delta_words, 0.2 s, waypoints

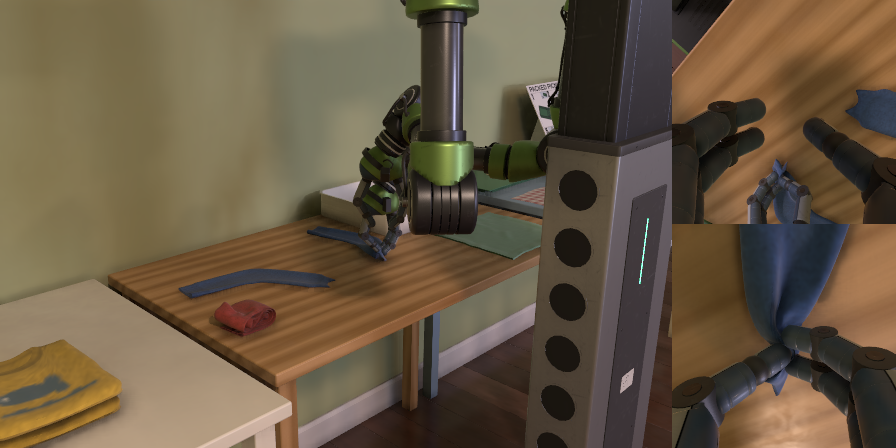R 94 559 1534, 0 100 0, 93 0 37, 0, tips 0 -4 141, 12 7 145, -12 7 145. L 88 431 1351, 0 100 0, -100 0 9, 26, tips 0 22 146, 12 -21 146, -12 -21 146. Base. Camera 589, 0 31 95, 100 1 0

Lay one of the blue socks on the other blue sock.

R right 43 up 1 near 18 ccw 10t500514492i500486494m500486494 L left 11 down 5 away 35 close 1t500500499i500500500m500500500 B500500500
